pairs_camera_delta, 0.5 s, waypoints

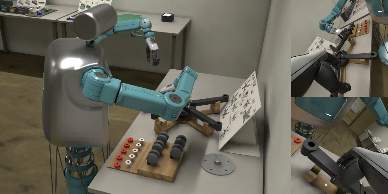R 105 48 1677, -2 89 46, -80 -29 53, 28, tips 15 23 124, 24 66 125, 6 66 125. L 38 -207 1933, -2 89 46, -51 -40 76, 55, tips 15 -12 125, 24 -82 126, 6 -82 126. Base. Camera 941, 2 -89 -46

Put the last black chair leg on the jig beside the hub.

R: position x=-3 y=+8 z=+2 grip=-15 thumb thumb_x=+3 thumb_y=+28 thumb_z=-9 index index_x=-2 index_y=-14 index_z=-4 middle middle_x=+0 middle_y=-13 middle_z=-5 | L: position x=+0 y=+0 z=+0 thumb thumb_x=+0 thumb_y=+0 thumb_z=+0 index index_x=+0 index_y=+1 index_z=+0 middle middle_x=+0 middle_y=+1 middle_z=+0 | base forward=+0 left=+0 turn_left=+0.0
